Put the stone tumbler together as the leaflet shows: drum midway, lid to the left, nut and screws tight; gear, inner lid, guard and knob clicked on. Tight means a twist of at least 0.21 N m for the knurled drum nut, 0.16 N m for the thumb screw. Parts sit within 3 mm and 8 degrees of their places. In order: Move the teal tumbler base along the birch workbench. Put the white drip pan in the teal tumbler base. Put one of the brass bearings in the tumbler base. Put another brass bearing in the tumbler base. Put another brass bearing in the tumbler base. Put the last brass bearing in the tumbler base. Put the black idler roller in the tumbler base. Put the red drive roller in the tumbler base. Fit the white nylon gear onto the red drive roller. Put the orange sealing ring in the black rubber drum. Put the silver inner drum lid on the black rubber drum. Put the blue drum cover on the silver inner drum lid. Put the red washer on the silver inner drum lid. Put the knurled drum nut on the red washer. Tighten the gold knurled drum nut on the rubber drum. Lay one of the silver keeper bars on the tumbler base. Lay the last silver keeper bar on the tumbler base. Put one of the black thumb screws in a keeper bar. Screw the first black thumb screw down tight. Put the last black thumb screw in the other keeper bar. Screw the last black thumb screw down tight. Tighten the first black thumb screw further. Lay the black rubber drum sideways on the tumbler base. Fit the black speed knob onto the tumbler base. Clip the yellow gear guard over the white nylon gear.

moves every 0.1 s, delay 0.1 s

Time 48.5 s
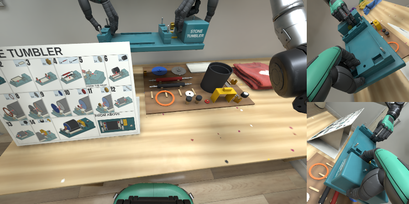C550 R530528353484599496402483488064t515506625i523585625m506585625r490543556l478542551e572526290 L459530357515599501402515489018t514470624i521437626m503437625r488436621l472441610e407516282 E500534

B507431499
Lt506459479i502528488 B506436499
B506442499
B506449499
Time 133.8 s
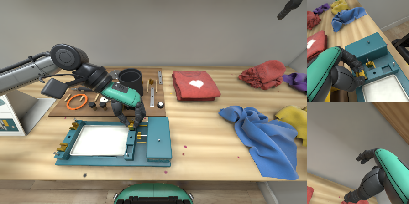C550 R580506342509587549514450586086t515496625i524597626m506597626r490540566l479539559e617538259 L482572290503596474400501494010t515467624i524443626m506441626r490457556l478459551e385541264 E500534

L500490500
L500494500
hold
hold
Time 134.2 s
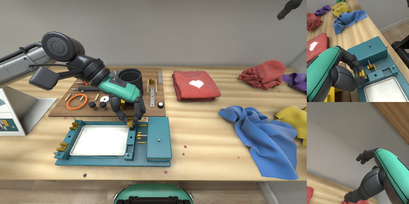C550 R580506342509587549514450586086t515496625i524597626m506597626r490540566l479539559e617538258 L482569290503596473400501494010t515467624i524443626m506441626r490457556l478459551e385540264 E500534

L500505499505501499500
L500510498511502498500e492498489
L499515496515501498500
L499515496515500499500
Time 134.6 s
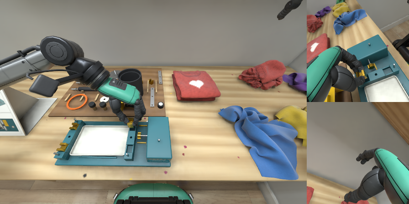C550 R580506343509587549514450586086t515496625i524597626m506597626r490540566l479539559e617538258 L482571290504598483400503496010t515467624i524443626m506441626r490457556l478459551e383540260 E500534

L500512496510500500500
L500506497
L500502499499500501500
L500501499495500502500
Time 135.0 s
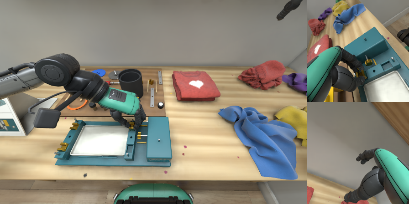C550 R580507343509587549514450586086t515496625i524597626m506597626r490540566l479539559e617538258 L482576289504600494400504496010t515467624i524443626m506441626r490457556l478459551e381540258 E500534

L501500502490500505500
L502501504486499509500
L503502504488499511500t502488496i499508497m500504498
L504502503493499511500
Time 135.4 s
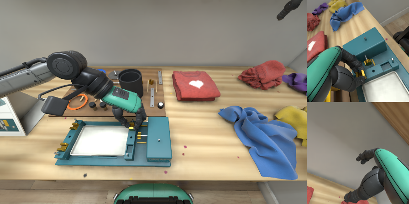C550 R580506343509587549514450586086t515496625i524597626m506597626r490540566l479539559e617538258 L482576290496598480400495495010t515467624i524443626m506441626r490457556l478459551e387541266 E500534

L504501501
L502500500499500499500
L498500499500500490500
L495501500500500485500
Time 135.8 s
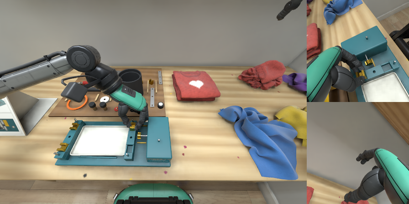C550 R580507343509587549514450586086t515496625i524597626m506597626r490540566l479539559e617538258 L483577290489596476401488495010t515467624i524443626m506441626r490457556l478459551e389541269 E500534

L495502500500500487500
L497502500500500492500
L499503500500500498500
L500504500
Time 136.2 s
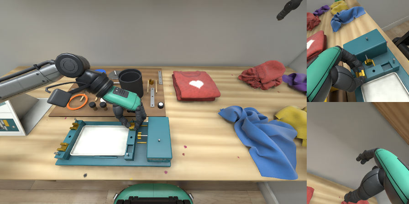C550 R580506343509587549514450586086t515496625i524597626m506597626r490540566l479539559e617538258 L482578290506597476400504495010t515467624i524443626m506441626r490457556l478459551e384543261 E500534

hold
L500501500500500501500
hold
hold
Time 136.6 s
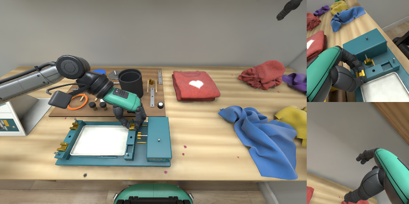C550 R580506343509587549514450586086t515496625i524597626m506597626r490540566l479539559e617538259 L482578290505597476400504495010t515467624i524443626m507441625r490457556l478459551e384544262 E500534

L500502500t501491497i499505498m500502499
Lt500497499i499502499m500501499
Lt500501500i500499500m500499500
L499502500t500501500i500498500m500498501
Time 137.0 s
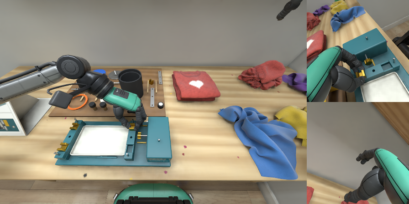C550 R580506343509587549514450586086t515496625i524597626m506597626r490540566l479539559e617538259 L482578290505597476400504495011t515468624i524443626m507441625r490457556l478459551e384544262 E500534

Lt500501500i500498500m500497501
L499501500t500502500i500497500m500496501
L500497500t500505500i500493500m500493501r500501501l500501501
L500491500i500492500m500492501r500501502l501502503
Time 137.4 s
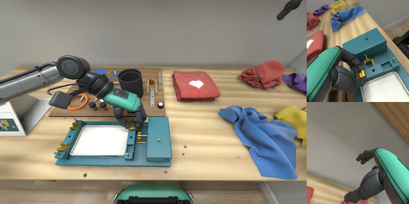C550 R580506343509587549514450586086t515496625i524597626m506597626r490540566l479539559e617538259 L482579290505597476400504495015t515470624i524440626m507440625r490457556l478459551e384544262 E500534

L501477501t500502500i500495500r500502506l501501505e500489504
L501464504501498500500m500498500r500501504l500501504
L502455512501495501500t501501500i499498500m500499500
L504453521502493501500r500502503l500500502
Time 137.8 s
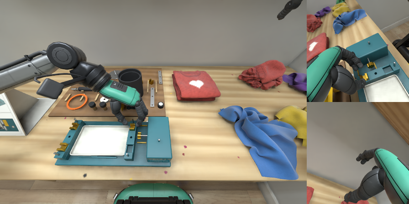C550 R580506342509587549514450586086t515496625i524597626m506597626r490540566l479539559e617538258 L482568291505597477400503493026t514474624i524433626m507432626r490459561l478461556e385538264 E500534

L507460531503490501500r500502503
L508472540504487501500r500501503l501500502
L510486548504483502500e516488518
L511495553505482502500r500499501l500500502e517489518
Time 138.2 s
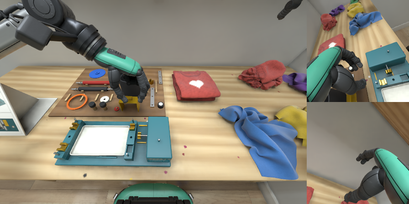C550 R580506342509587549514450586086t515496625i524597626m506597626r490540566l479539559e617538259 L485554303506598481402502481028t515475624i523432626m507432626r490461564l479461557e389535270 E500534

L511499556506481502500r500499501
L511500556506481502500
L511499556506480502500
L512500556506480503500
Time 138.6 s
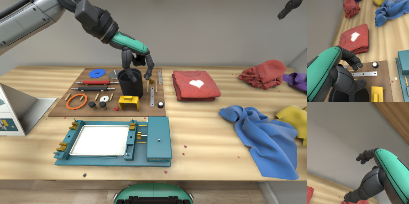C550 R580506342509587549514450586086t515496625i524597626m506597626r490540566l479539559e617538258 L489553325507599488410501457028t515475624i523432626m507432626r491460565l478461559e397531277 E500534

L512502556507481503500r500500501e526490517
L511505554507482502500e526491515
L509518546506484502500
L507533537505487502500
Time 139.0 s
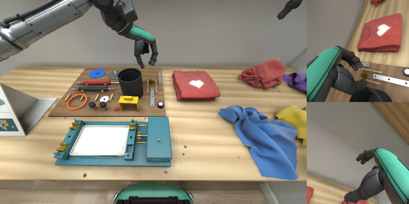C550 R580506343509587549514450586086t515496625i524597626m506597626r490540566l479539559e617538258 L494554348505600497424502435028t515475624i523432626m507432626r491460566l478461559e408528284 E500534

L505545528504490501500
L504545521503492501500
L503537512
L501525505
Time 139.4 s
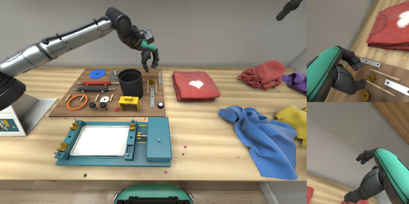C550 R580507343509587549514450586086t515496625i524597626m506597626r490540566l479539559e617538258 L496569361503600502435504424028t515475624i523432626m507432626r491460566l478461559e414533288 E500534

L500512501
L500505499501500500500
hold
hold
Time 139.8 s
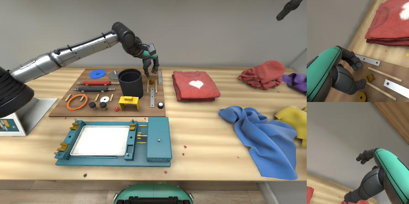C550 R580507343509587549514450586086t515496625i524597626m506597626r490540566l479539559e617538258 L497576362503600503436504424028t515475624i523432626m507432626r491460566l478461559e415536288 E500534

hold
L499506499500498500500e497499499
L499514498500496500500e497501499
L499521498500496500500
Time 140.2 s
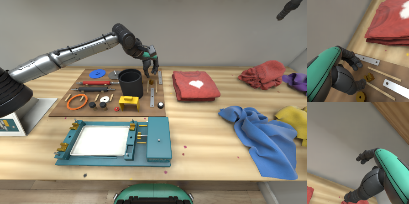C550 R580506343509587549514450586086t515496625i524597626m506597626r490540566l479539559e617538258 L497577362503600503437504422028t515475624i523432626m507432626r491460566l478461559e414535288 E500534

L499523499500497500500
L499519500
L500512500t500498500i500504500m500504500
L500506500t500495500i500507500m500506500
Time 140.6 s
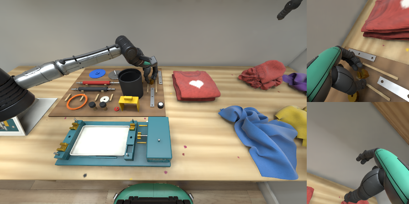C550 R580506343509587549514450586086t515496625i524597626m506597626r490540566l479539559e617538258 L496585361503600503440504420028t515475624i523432626m507432626r491460566l478461559e414538287 E500534

Lm500506499
Lt500496500i500507499m500506499
L500500500t500496500i500507499m500505500
Li500506500m500505500
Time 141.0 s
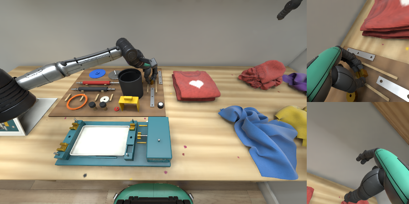C550 R580506343509587549514450586086t515496625i524597626m506597626r490540566l479539559e617538258 L496586361503600503440504420015t516469624i524440626m507439625r491460566l478461559e414539287 E500534

Li500499500m500499500
Lt500496499i500501499m499502499r500500499
Lt500492498i499504498m499504498r500500497l501500498
L500498499t501490497i499507498m499506498
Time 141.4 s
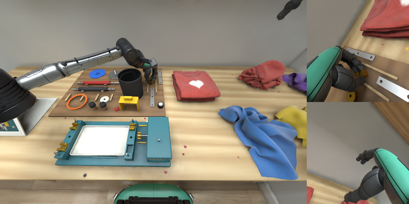C550 R580506343509587549514450586086t515496625i524597626m506597626r490540566l479539559e617538258 L496586361503600503440504420012t516468624i524441625m506440625r491460566l478461559e414539287 E500534

L500496499r500500497l501500497
L500492500t501489497m500506498r500500497
L500487500i499506498l500500498
L500481500r499500497l500500498
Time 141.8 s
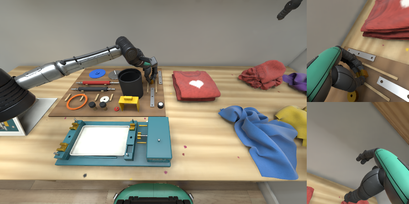C550 R580506343509587549514450586086t515496625i524597626m506597626r490540566l479539559e617538258 L497584361503600503440504420010t516467624i524442625m506441625r491460561l479461556e414538287 E500534

L500477499l500500498
L500479499r500500497l500499498
L500484499
L500491500r500499498l500499498
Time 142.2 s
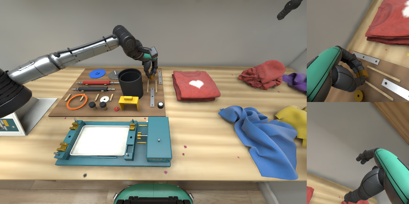C550 R580506343509587549514450586086t515496625i524597626m506597626r490540566l479539559e617538258 L496577361502600504440504420010t515467624i524442625m506441625r490460559l479460553e414536288 E500534

L500496500
hold
Lr500499499l500499499
hold
L502496495500502500500
L505490488500505500500r499498499e497494499
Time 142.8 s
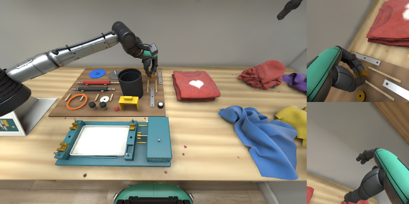C550 R580506343509587549514450586086t515496625i524597626m506597626r490540566l479539559e617538258 L496575361503600503440504420010t516467624i524442625m506441625r490459557l478458551e414535288 E500534

L509481479500509500500e495490498
L513473470500513501500
L516470463500516501500
L517473460499518501500
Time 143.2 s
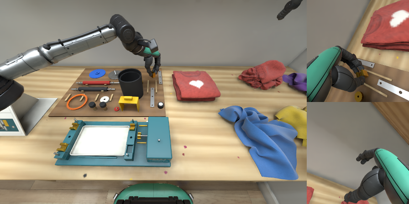C550 R580506343509587549514450586086t515496625i524597626m506597626r490540566l479539559e617538258 L501567352502600503429504430010t516467624i524442625m506441625r490457556l478458551e412531287 E500534

L518481460499518501500
L518491460499518501500
L518497459499518502500e500499500
L518500459499519501500e502499501
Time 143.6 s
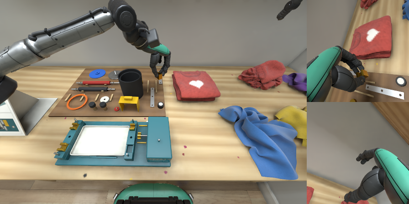C550 R580506343509587549514450586086t515496625i524597626m506597626r490540566l479539559e617538258 L507561338502600503415503447010t516467624i524442625m506441625r490457556l478458551e411530286 E500534

L519499459499519501500
L519500459499518501500
L518500459499518501500
L518500459499518501500
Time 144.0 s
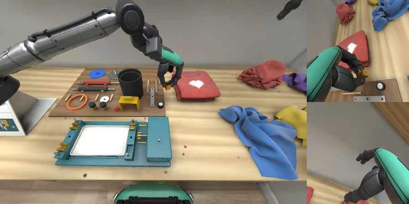C550 R580506343509587549514450586086t515496625i524597626m506597626r490540566l479539559e617538258 L514560321500600502404501470010t516467624i524442625m506441625r490457556l478458551e413530287 E500534

L516500463499517501500
L513499471499513501500
L508499481499508501500e507497503
hold
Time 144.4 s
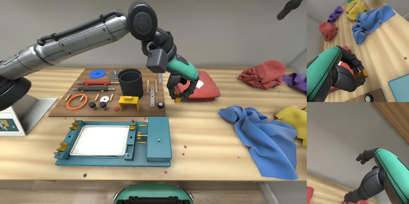C550 R580506343509587549514450586086t515496625i524597626m506597626r490540566l479539559e617538259 L521560305499600501400499494010t516467624i524442625m506441625r490457556l478458551e417531289 E500534

L501500498500501500500
hold
hold
hold
B496505500
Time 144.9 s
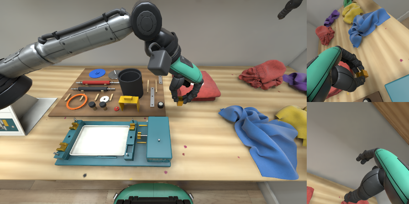C550 R580506342509587549514450586086t515496625i524597626m506597626r490540566l479539559e617538259 L522560304499600501400499496010t516467624i524442625m506441625r490457556l478458551e417531289 E500534

B490513500
B482523500
B476531500
B470538499
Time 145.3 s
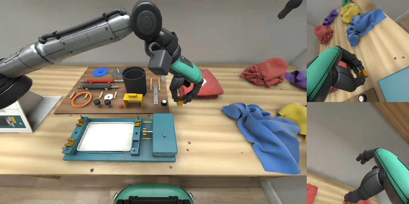C550 R580506342508587549514451586086t515496625i524597626m506597626r490540566l479539559e618538259 L522560304499600501400499496010t516467624i524442625m506441625r490457556l478458551e419530290 E500534

B467542499
B465544499
B465544499
B466542499
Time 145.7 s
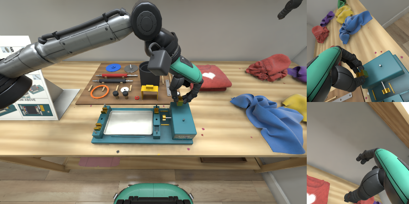C550 R580506342509587549514450586086t515496625i524597626m506597626r490540566l479539559e619538260 L522560304499600501400499496010t516467624i524442625m506441625r490457556l478458551e420531291 E500534

B470538500
B476531500
B483523500
B490513500
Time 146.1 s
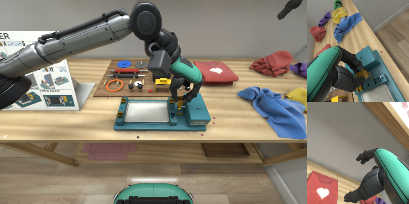C550 R580506342509587549514450585086t515496625i524597626m506597626r490540566l479539559e619538260 L522560304499600501400499496010t516467624i524442625m506441625r490457556l478458551e419531291 E500534

hold
L502500501
hold
hold
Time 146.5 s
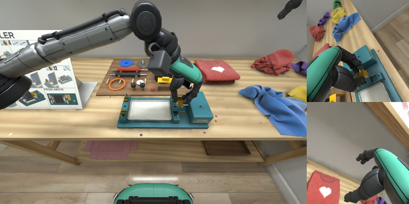C550 R580506342509587549514450586086t515496625i524597626m506597626r490540566l479539559e616538258 L522560304499600501400499496010t516467624i524442625m506441625r490457556l478458551e417531289 E500534

hold
hold
hold
hold
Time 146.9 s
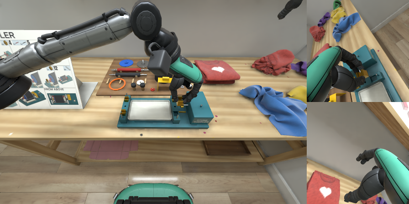C550 R580506342509587549514450586086t515496625i524597626m506597626r490540566l479539559e617538259 L522560304499600501400499496010t516467624i524442625m506441625r490457556l478458551e417531289 E500534

L500504500
L500509500
L500515500499501500500
L501518500
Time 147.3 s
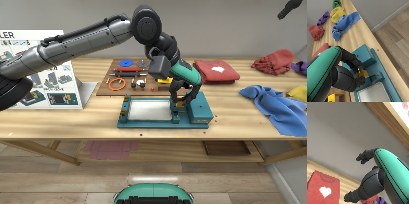C550 R580506342509587549514450586086t515496625i524597626m506597626r490540566l479539559e617538259 L522563304499600501400499496010t516467624i524442625m506441625r490457556l478458551e417531289 E500534

L501517500499501500500
L500513499
hold
L500502499
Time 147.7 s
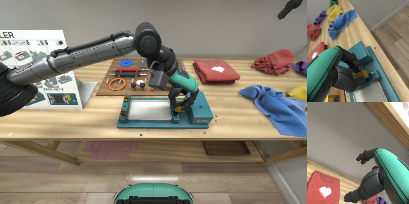C550 R580506342509587549514450586086t515496625i524597626m506597626r490540566l479539559e617538258 L522569304499600500400499497010t516467624i524442625m506441625r490457556l478458551e417535289 E500534

hold
hold
L500505501495501500500
L499511502490501499500
L499514503488501499500
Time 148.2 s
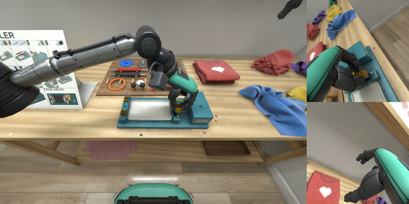C550 R580506342509587549514450586086t515496625i524597626m506597626r490540566l479539559e617538259 L522571304499600495400499498010t516467624i524442625m506441625r490457556l478458551e417536289 E500534

L499513503490501500500i498506498m500506497
L500509502
L500505502
L500501501503500502500
